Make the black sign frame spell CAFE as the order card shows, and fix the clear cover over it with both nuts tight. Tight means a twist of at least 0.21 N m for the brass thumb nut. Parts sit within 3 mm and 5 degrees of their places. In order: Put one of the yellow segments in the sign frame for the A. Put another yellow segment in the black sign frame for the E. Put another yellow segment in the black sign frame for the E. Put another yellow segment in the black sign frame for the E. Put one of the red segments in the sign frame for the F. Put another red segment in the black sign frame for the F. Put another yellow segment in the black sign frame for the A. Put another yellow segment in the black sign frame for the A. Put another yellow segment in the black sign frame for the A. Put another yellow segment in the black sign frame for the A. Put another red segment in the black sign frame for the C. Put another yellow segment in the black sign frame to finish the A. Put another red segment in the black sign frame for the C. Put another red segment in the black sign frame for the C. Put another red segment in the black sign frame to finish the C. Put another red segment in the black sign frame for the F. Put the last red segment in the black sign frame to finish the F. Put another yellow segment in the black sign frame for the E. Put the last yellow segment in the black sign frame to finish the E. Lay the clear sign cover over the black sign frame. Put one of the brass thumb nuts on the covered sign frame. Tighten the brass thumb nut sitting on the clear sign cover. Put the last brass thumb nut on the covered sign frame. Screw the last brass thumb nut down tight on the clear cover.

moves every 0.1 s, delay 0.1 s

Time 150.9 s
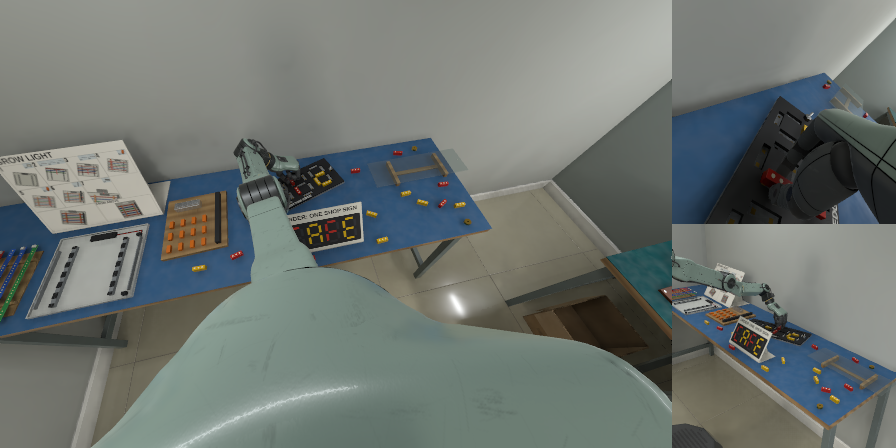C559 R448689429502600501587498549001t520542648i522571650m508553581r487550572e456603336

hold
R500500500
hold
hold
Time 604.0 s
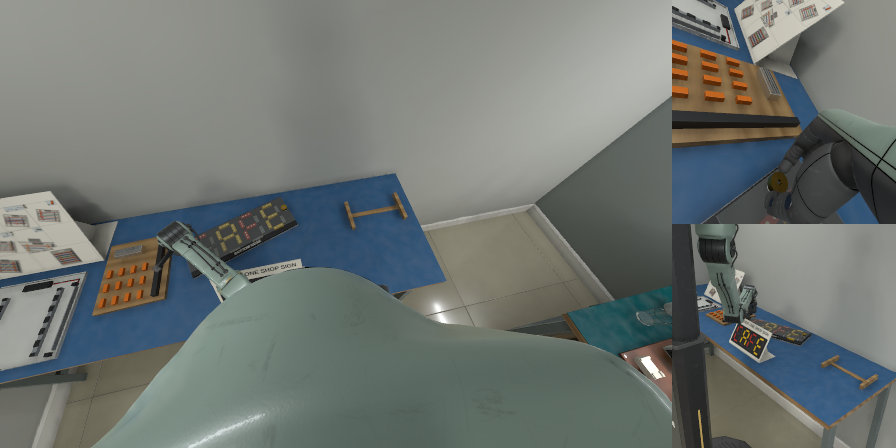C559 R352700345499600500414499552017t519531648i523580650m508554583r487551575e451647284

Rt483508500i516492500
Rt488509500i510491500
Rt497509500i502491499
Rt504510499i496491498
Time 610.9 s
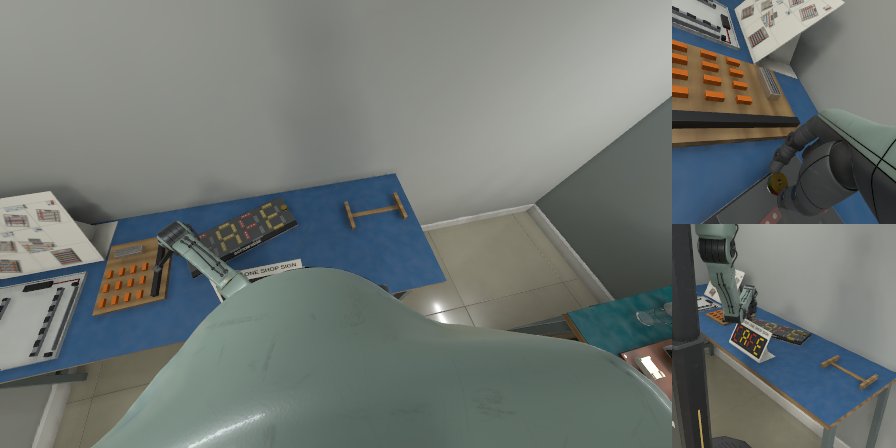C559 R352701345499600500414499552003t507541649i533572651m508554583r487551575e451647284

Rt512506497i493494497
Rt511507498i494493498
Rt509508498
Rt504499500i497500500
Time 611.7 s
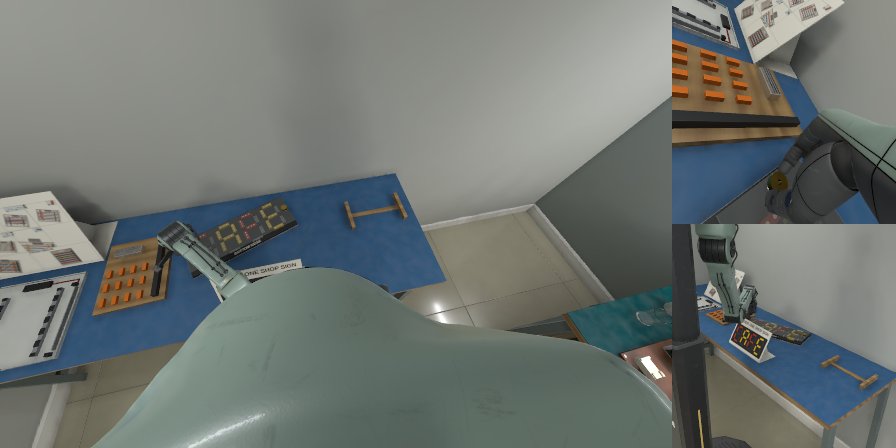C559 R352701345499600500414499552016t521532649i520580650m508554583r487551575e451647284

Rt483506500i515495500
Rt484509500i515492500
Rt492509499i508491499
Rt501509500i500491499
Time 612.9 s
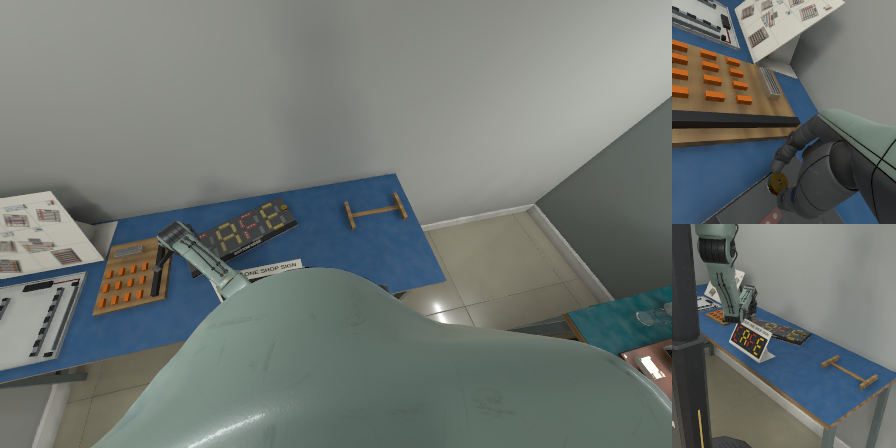C559 R352701345499600500414499552005t508540648i532573650m508554583r487551575e451647283

Rt512507498i493493498
Rt511509498i495492498
hold
Rt504498500i498501500
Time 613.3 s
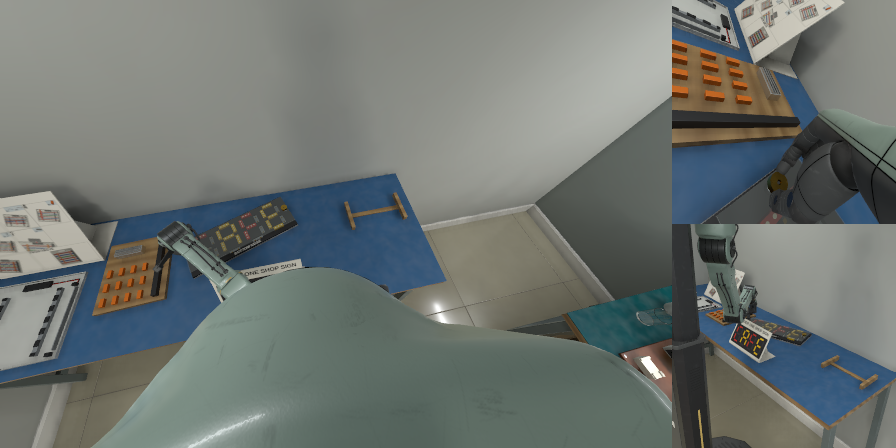C559 R352701345499600500414499552011t517536649i522577650m508554583r487551575e451647284

Rt502496500i499504500
Rt500496499i501503499
Rt493499499i507501499
Rt485504500i513497500
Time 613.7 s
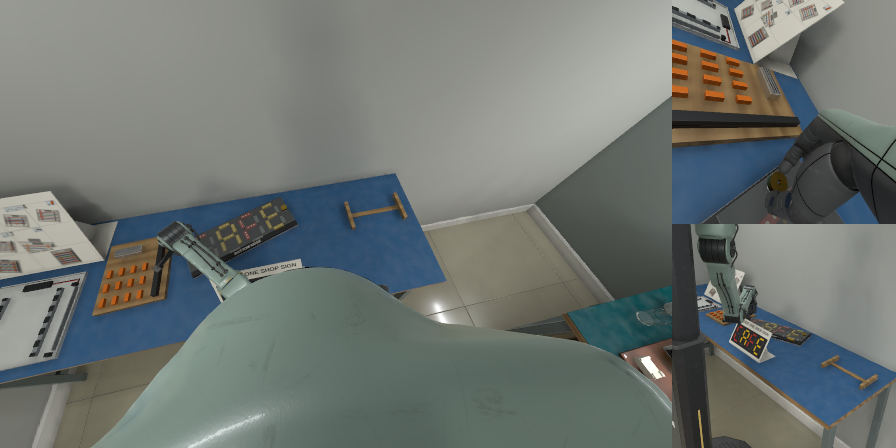C559 R352701345499600500414499552016t521532648i521580650m508554583r487551575e451647284

Rt483508500i516493500
R500500500t488509500i511491500
Rt497509500i503491499
Rt505509500i497491499
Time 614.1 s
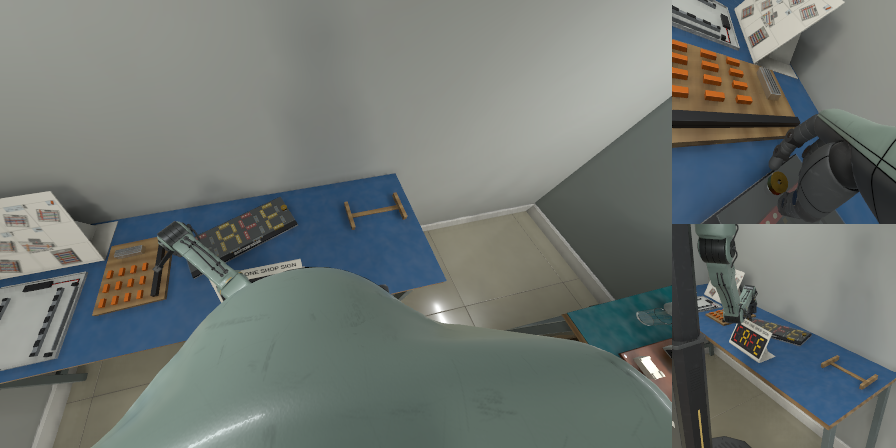C559 R352701345499600500414499552007t503538648i538574650m508554583r487551575e451647283

Rt508509499i494491498
Rt508506500i495494499
Rt508505500i495495498
Rt510504499i495495497
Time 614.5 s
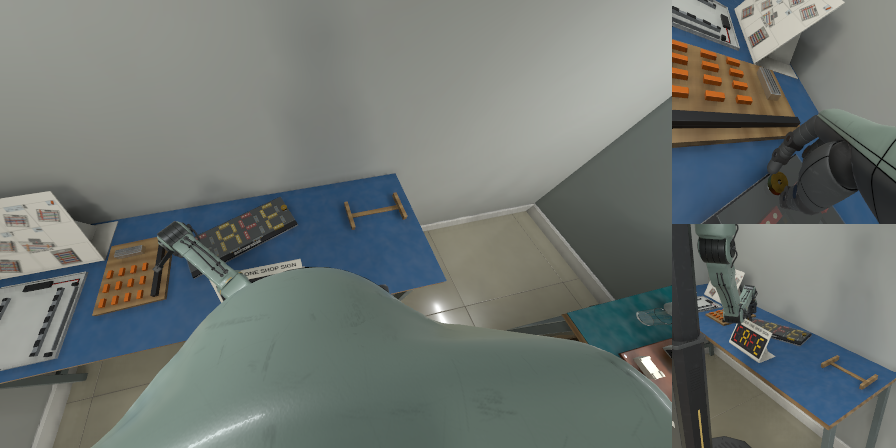C559 R352701345499600500414499552000t504543648i536569650m508554583r487551575e451647284

Rt511504498i494495497
Rt512504498i493495497
Rt512505498i492495497
Rt513506498i493494497
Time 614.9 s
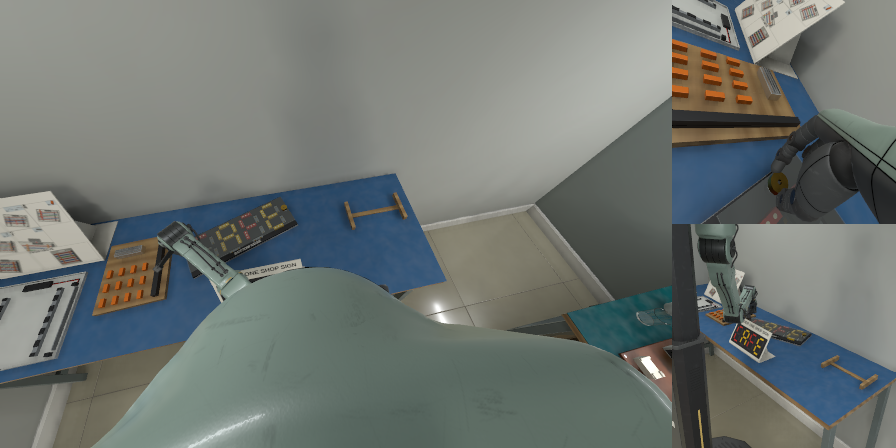C559 R352701345499600500414499552006t509539648i530573650m508554583r487551575e451647283

Rt512508498i494493498
Rt511508498
Rt507499500i497501500
Rt506496500i498504500
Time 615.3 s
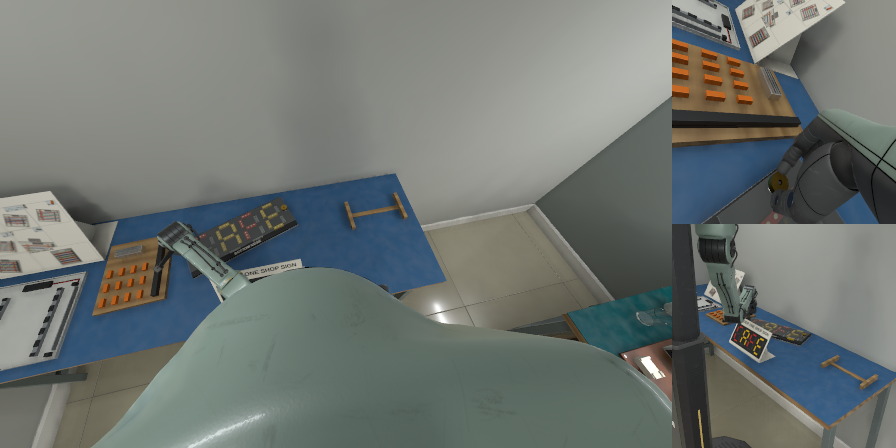C559 R352701345499600500414499551010t516536648i522576650m508554583r487551575e451647284

Rt505496500i499504500
Rt497498500i504502500
Rt488501500i512498500
Rt483506500i516494500
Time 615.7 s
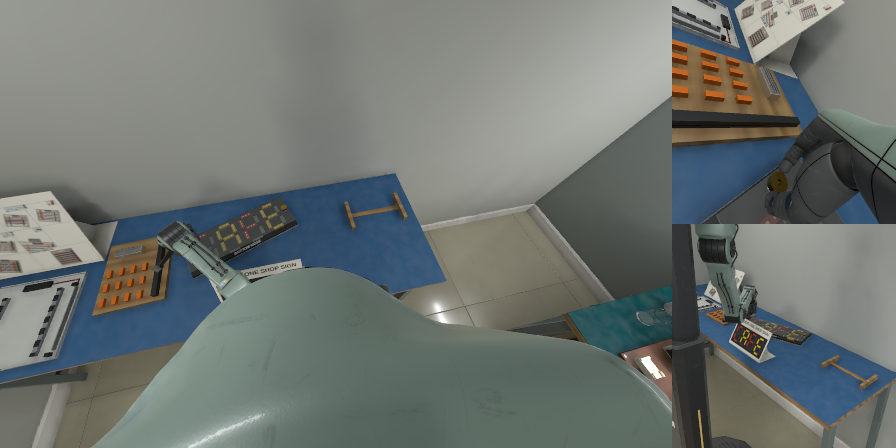C559 R352701345499600500414499552016t518532648i523580650m508554583r487551575e451647283

Rt485509500i514492500
Rt493509500i505492499
Rt502509499i498491498
Rt507510499i494490498
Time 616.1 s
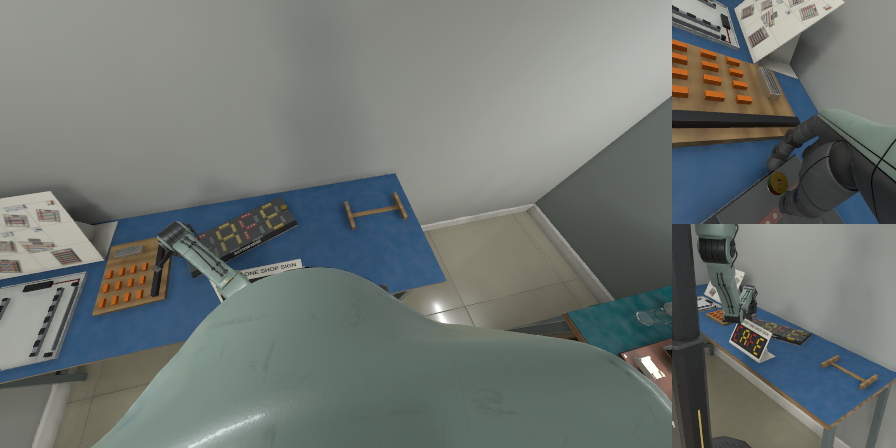C559 R352701345499600500414499552003t502541648i538571650m508554583r487551575e451647283

Rt508506500i495493499
Rt508505500
Ri496494498
Rt509505499i496495497
Rt510504499i496495497
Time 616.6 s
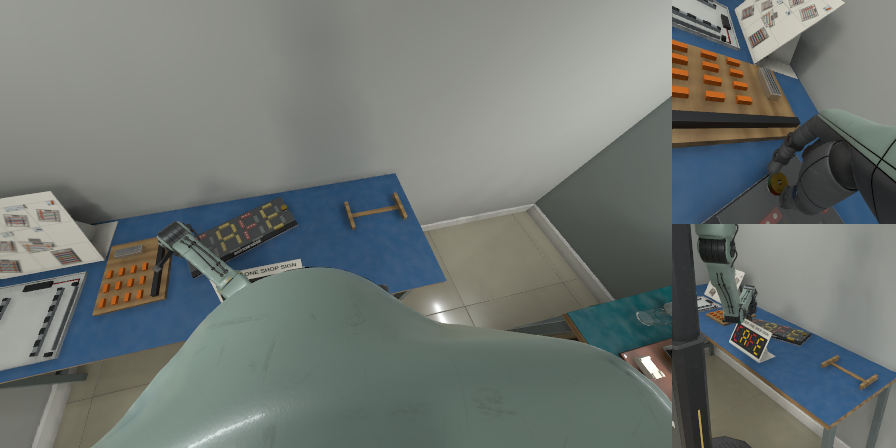C559 R352701345499600500414499552000t504543648i535570650m508554583r487551575e451647284

Ri495495497
Rt511504500i495495498
Rt511504500
Rt511505499i496494498
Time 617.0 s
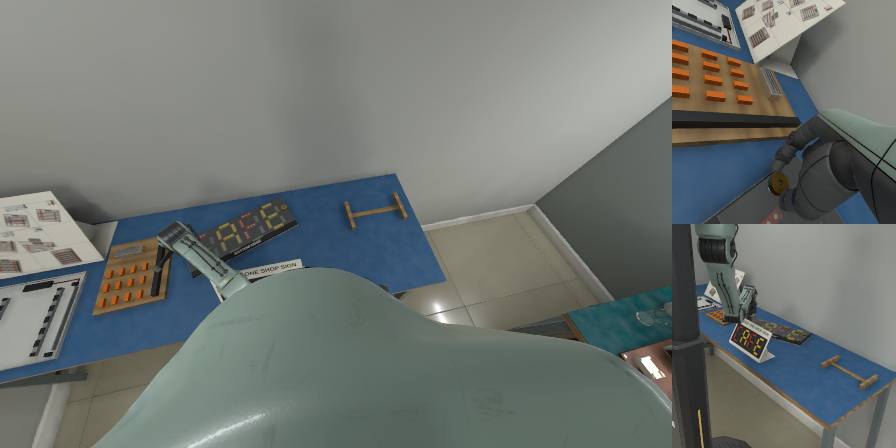C559 R352701345499600500414499551004t506541648i531573650m508554583r487551575e451647284

Rt508506499i497493498
Rt506502499i499496498
Rt502497500i501502499
Rt501494501i502504500
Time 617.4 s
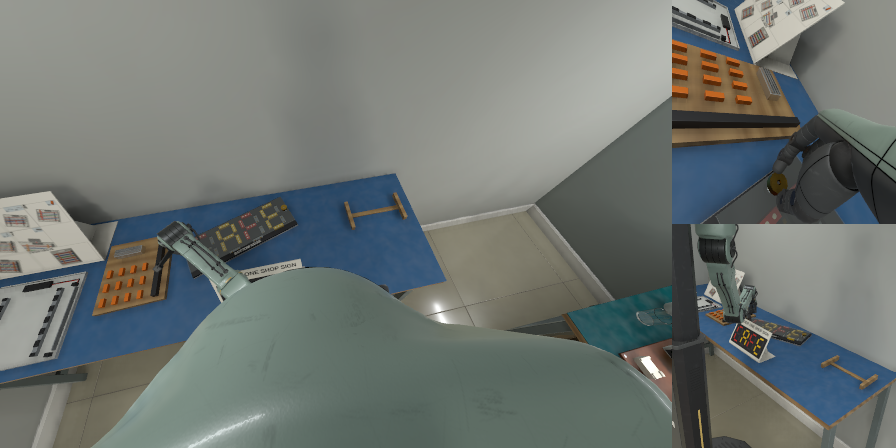C559 R352701345499600500414499552006t509539647i529575650m508554583r487551575e451647284

Rt502494501i500504500
Rt505495500i497504500
Rt508497500i493503500
Rt508498500i492502500
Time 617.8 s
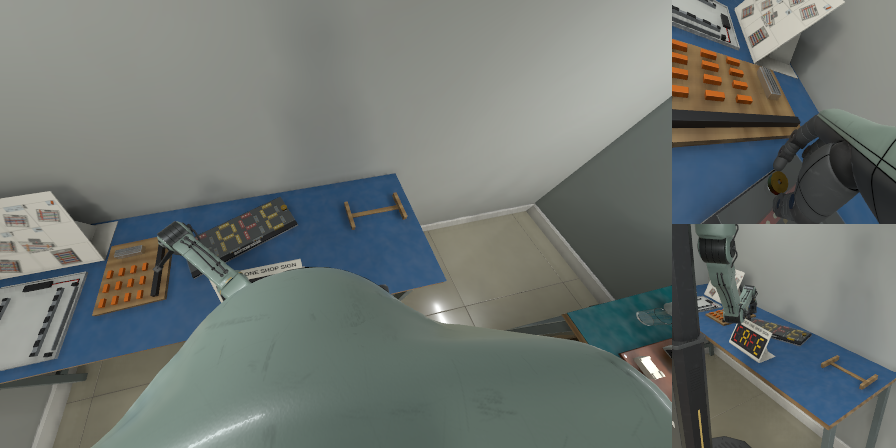C559 R352701345499600500414499552015t513533648i528580650m508554583r487551575e451647283

R500500500t499500500i501500500
Rt500500501i499500500m500499504r500498503
Rt502500500i496500500m500499505r500498504
Rt504498500i495502500m500499505r500498504
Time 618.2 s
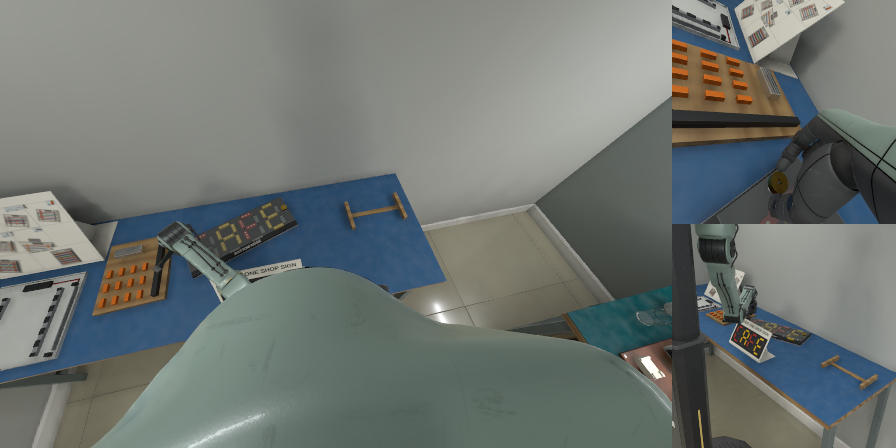C559 R352701345499600500414499552016t516532648i525580650m508554584r487550576e451647283

R500501500i497502500
R500502500
hold
hold
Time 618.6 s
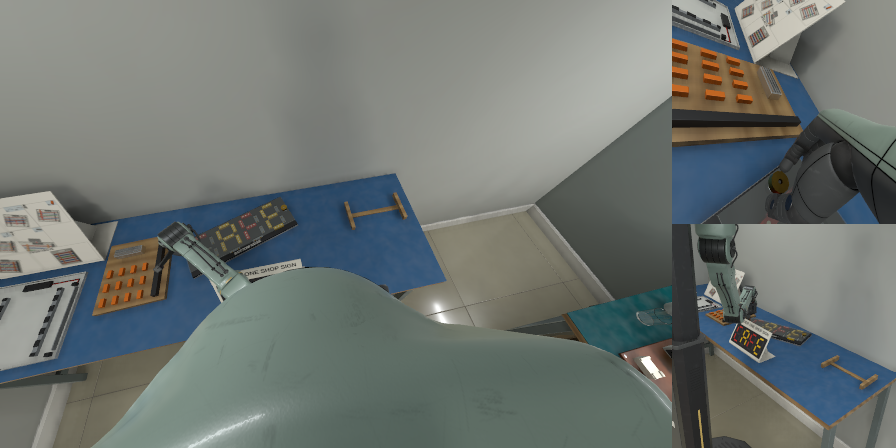C559 R352701345499600500414499552019t519530648i520583650m508553589r487548579e451647283

R500500500
Rt500504500i500497500
Ri500496500
Rt500504500i500496500
Rt500504500i501496500
Ri501495500
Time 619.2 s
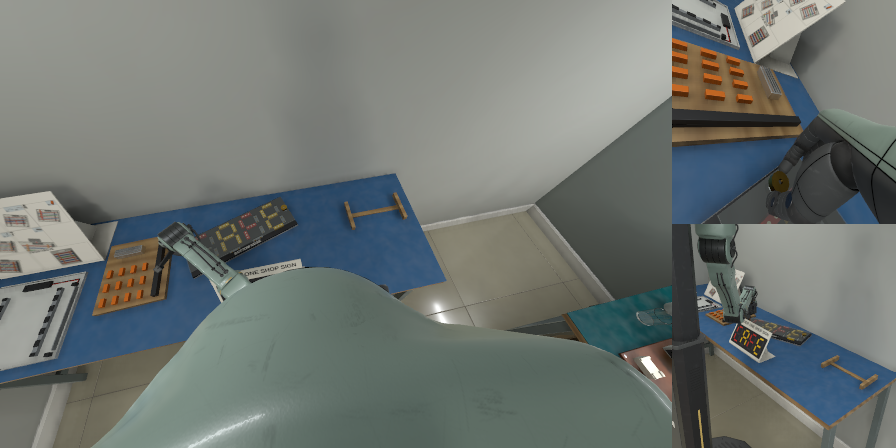C559 R352701345499600500414499552013t519534649i520579650m508553589r487548579e451647283

Rt500501500i500498500
Rt501510497i501489497m500500498r500500498
Rt502520494i503481493m500499496r500500496
Rt502524492i504476491
Rm500500496r500500496
Rt503524492i504477492m500500496r500500497
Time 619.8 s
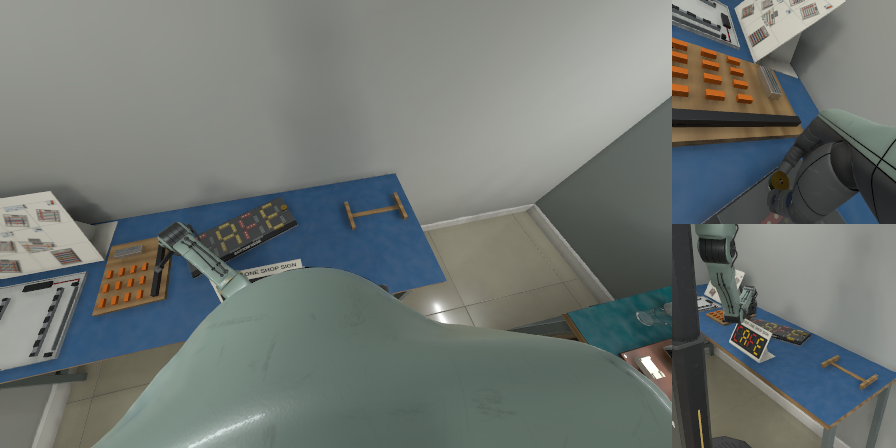C559 R352701345499600500414499552009t519536648i521576649m508552586r487548576e451647283

Rm500500496r500500497
Rm500500496r500501497
hold
Rm500500496r500501497
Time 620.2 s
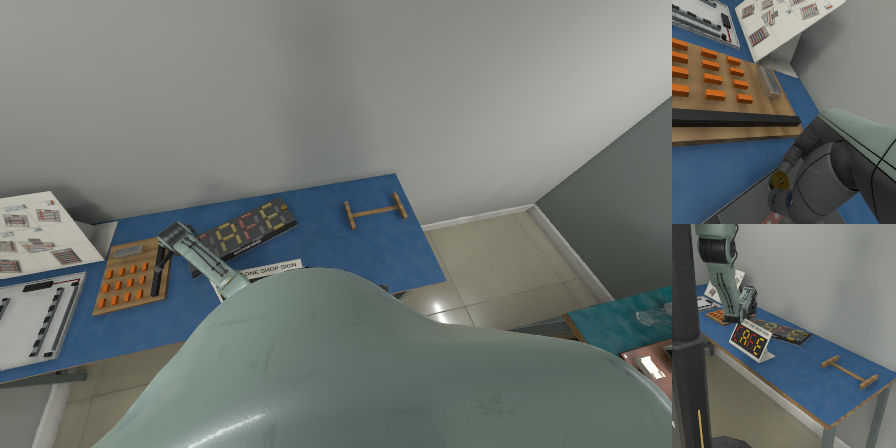C559 R352701345499600500414499552009t519536648i522576650m508552580r487549571e451647283

R500499500500501500500
R500499500500503500500t504524492m500501497r500501498
R500499500500504500500
R500499500500505500500m500502499r500502499
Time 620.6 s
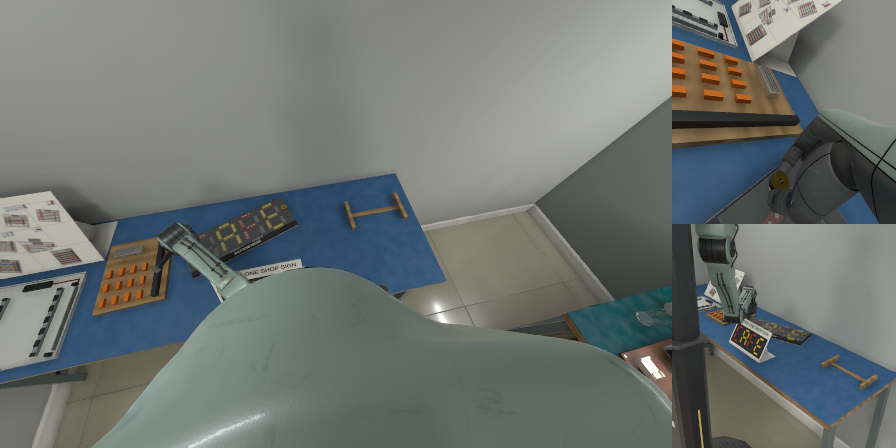C559 R352701345499600500416499554010t519536648i522576650m508553577r487550569e451647283

R500499500500505500500
R500499500500505500500
R500499500500505500500
R500499500500504500500
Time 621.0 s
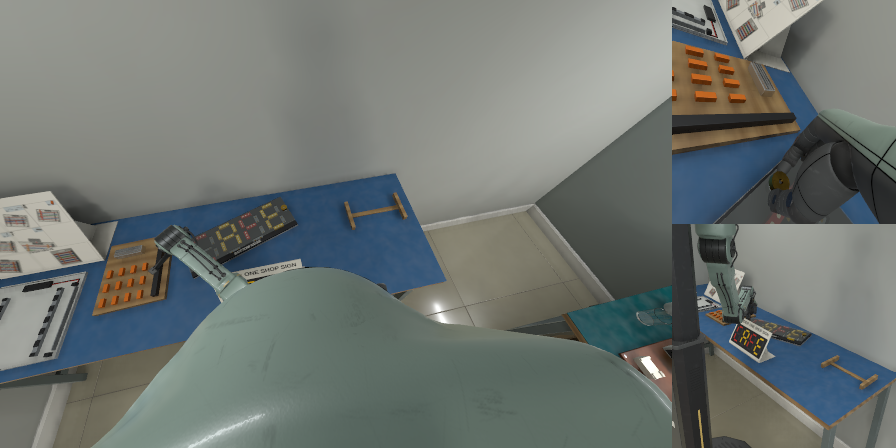C559 R352701345499600500420499560011t518536648i522576650m508554576r487552568e451647282

R500499500500504500500
R500499500501505500500
R500499500501505500500t506524492r500500499
R500499500500504500500
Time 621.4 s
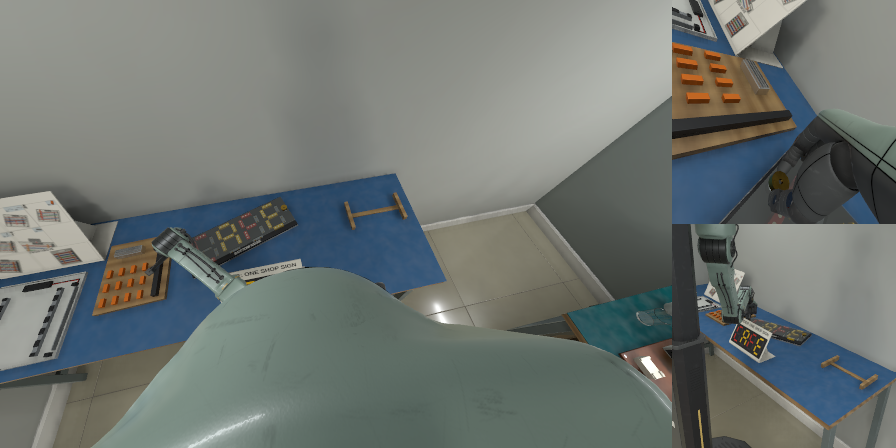C559 R352701345499600501425499566011t518536648i522576650m508554576r487552568e450648281

R500499500500504500500
R500499500500505500500
R501499500500505500500
R500499500500504500500t508524492
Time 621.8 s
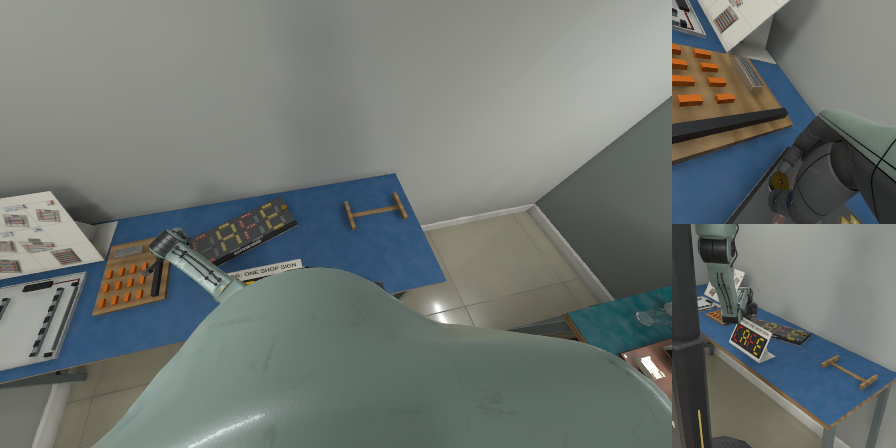C559 R352701345499600500430499571010t518536648i522576650m508554576r487552567e450648280

R500499500500504500500
R500499500500505500500
R500500500500505499500
R500500499500505499500
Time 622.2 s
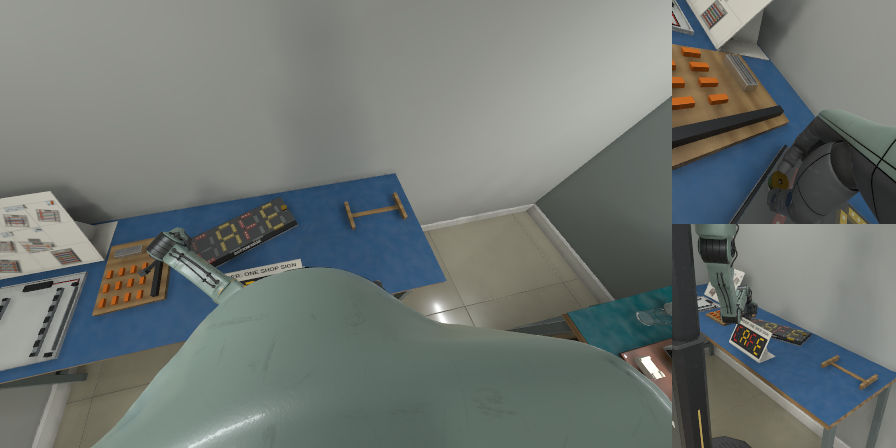C559 R352701345499600500435499576010t520536648i522576649m508554576r487552567e449647280

R500500499500505500500
R500500500500504500500
R501500500500504500500
R500499500500505500500
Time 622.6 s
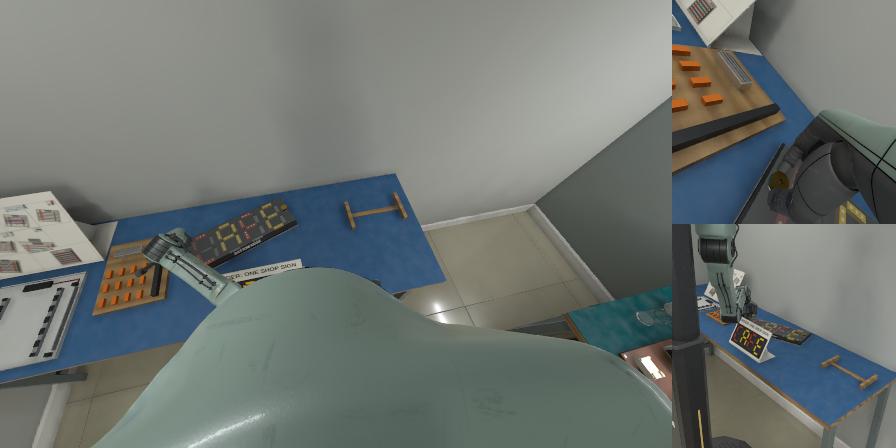C559 R352701345499600500440499580009t519537648i522576649m508554576r487552567e448647279

R500499500500505500500
R500499500500505500500
R501500499500505500500
R501500499500505500500
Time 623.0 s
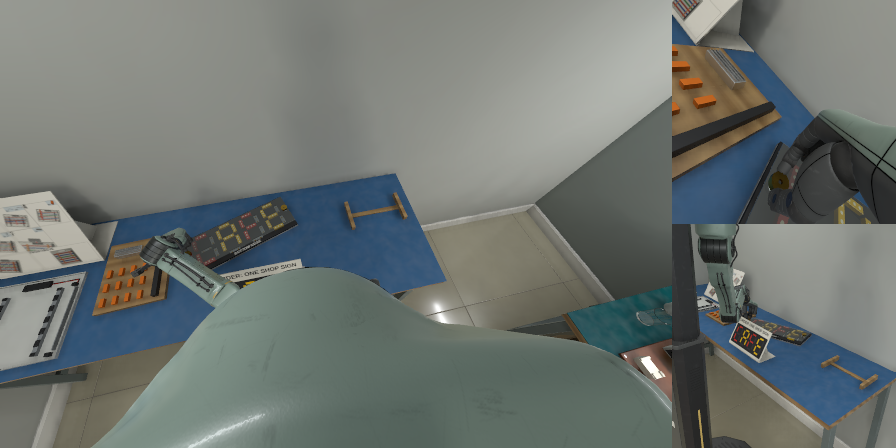C559 R352701345499600500446499584009t519537648i522575649m508554576r487552567e448647279

R500499500500505500500
R500499500500504500500t509524492
R501499500500504500500
R501500500500505499500
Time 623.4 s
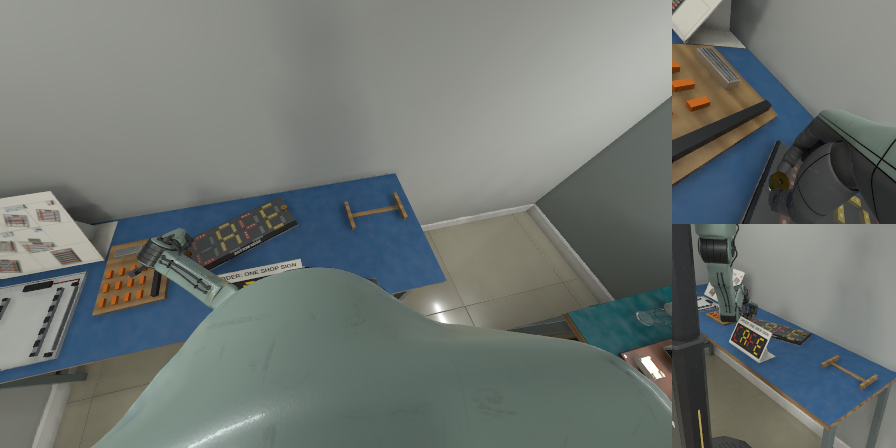C559 R352701345499600501451499587009t518537648i522575649m508554576r487552567e447647279

R500500500500504499500
R500499500500503500500
hold
R500500500500502500500
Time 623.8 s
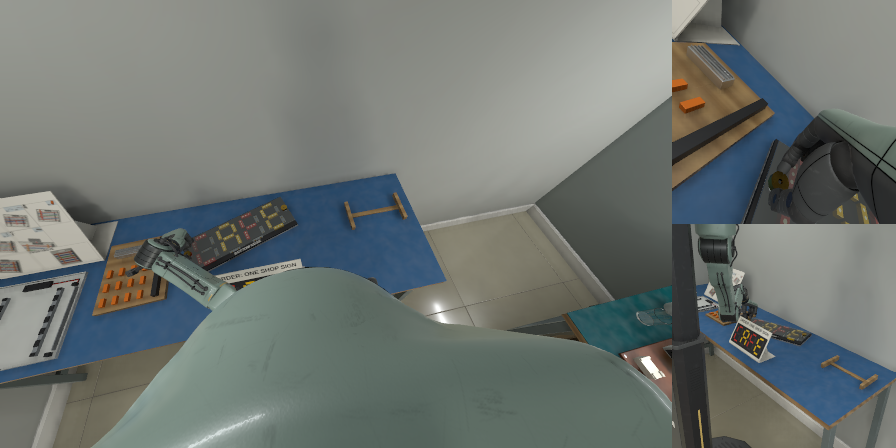C559 R352701345499600501455499589009t518537648i522575649m508554576r487552567e446646279

R500500500500503500500t511524492i502479493
hold
R500499500500502500500
hold
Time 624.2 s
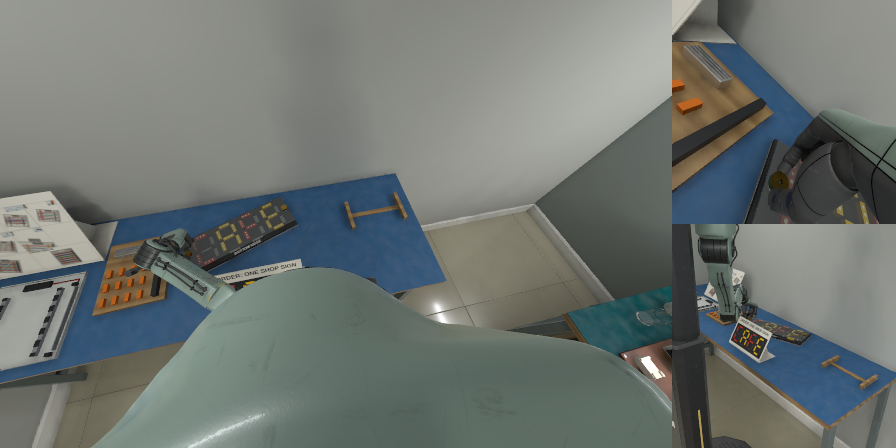C559 R352701345499600501457499590009t519537648i521575650m508554576r487552567e445646279

R500500500500502500500
R500500500500503500500
hold
R500500500500502500500
